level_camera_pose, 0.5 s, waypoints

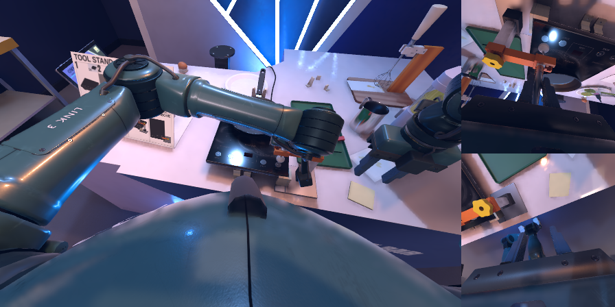R 326 340 190, 0 100 0, 94 0 -34, 48. L 160 356 301, 14 79 59, -98 1 21, 18. Base. Head 4 54. Camera 552, 0 81 59, 100 0 0
R582585298500600500594500466048 L540589325514579559402501521018 B500500500 E500500

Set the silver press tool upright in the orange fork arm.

L540589325514579559402501521037
